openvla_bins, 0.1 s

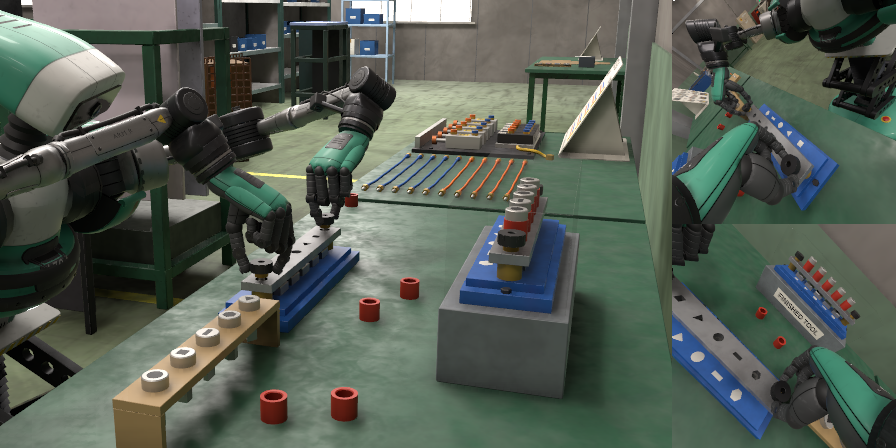R -98 53 1075, -2 96 26, 99 4 -10, 16, tips 13 24 124, 16 67 126, 7 44 66, -10 41 58, -22 41 53. L -14 -16 1315, 0 97 25, 59 -20 78, 15, tips 17 -26 124, 15 -68 126, 7 -44 65, -9 -41 58, -22 -40 53. Base. Camera 410, 0 -97 -26

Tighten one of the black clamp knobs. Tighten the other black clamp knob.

127 128 129 129 91 118 50 129 127 128 128 128 128 128 128 128 128 128 128 128 128 128 128 128 129 129 91 119 50 128 130 128 128 127 128 128 128 128 128 128 128 128 128 128 128 128 128
